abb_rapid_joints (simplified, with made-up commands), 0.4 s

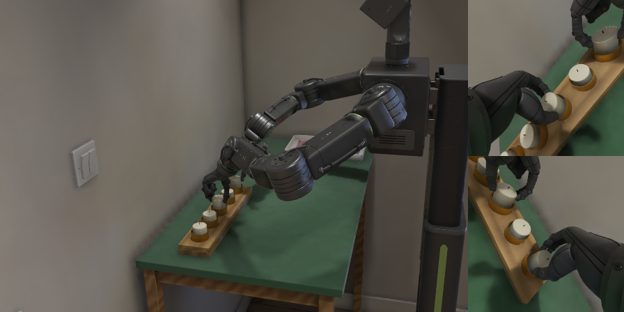R joints 73 21 -92 94 40 -63 58, 545 29 78, 3 -4 -100, 90 44 1, 32, tips 12 14 104, 20 58 105, 5 60 106, -9 36 47, -18 35 42. L joints 59 52 -74 107 44 -59 48, 543 185 79, -1 -1 -100, -97 23 1, 33, tips 12 -14 104, 20 -60 105, 5 -60 105, -9 -36 47, -18 -35 43. Torso joints 786. Base. Camera -6 1525 749, 32 -88 -35, -94 -33 -5
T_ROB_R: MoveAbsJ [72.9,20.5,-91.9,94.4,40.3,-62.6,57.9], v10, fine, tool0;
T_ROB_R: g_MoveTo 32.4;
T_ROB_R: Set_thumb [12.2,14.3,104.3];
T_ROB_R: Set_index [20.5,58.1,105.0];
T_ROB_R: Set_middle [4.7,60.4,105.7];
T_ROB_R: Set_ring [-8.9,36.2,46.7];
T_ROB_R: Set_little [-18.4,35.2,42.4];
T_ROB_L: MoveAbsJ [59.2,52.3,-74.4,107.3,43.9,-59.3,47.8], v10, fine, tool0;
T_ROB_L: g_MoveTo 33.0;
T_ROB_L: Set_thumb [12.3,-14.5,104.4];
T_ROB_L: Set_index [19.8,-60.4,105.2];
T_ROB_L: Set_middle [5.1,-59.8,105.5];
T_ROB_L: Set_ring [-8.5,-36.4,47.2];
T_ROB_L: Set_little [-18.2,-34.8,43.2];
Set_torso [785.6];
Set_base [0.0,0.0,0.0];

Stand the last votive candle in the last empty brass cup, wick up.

T_ROB_R: MoveAbsJ [71.7,20.3,-92.4,93.6,39.0,-61.6,58.2], v30, fine, tool0;
T_ROB_R: g_MoveTo 17.6;
T_ROB_R: Set_thumb [13.2,30.0,101.4];
T_ROB_R: Set_index [19.0,52.7,103.5];
T_ROB_R: Set_middle [5.4,51.4,102.4];
T_ROB_R: Set_ring [-9.1,36.5,46.6];
T_ROB_R: Set_little [-18.0,35.2,42.4];
T_ROB_L: MoveAbsJ [58.0,51.9,-74.8,106.3,42.6,-58.0,48.0], v30, fine, tool0;
T_ROB_L: g_MoveTo 18.0;
T_ROB_L: Set_thumb [13.8,-30.5,101.3];
T_ROB_L: Set_index [18.7,-51.8,103.3];
T_ROB_L: Set_middle [5.7,-52.7,103.1];
T_ROB_L: Set_ring [-8.6,-36.6,47.0];
T_ROB_L: Set_little [-17.7,-34.0,43.9];
Set_base [0.0,0.1,0.0];
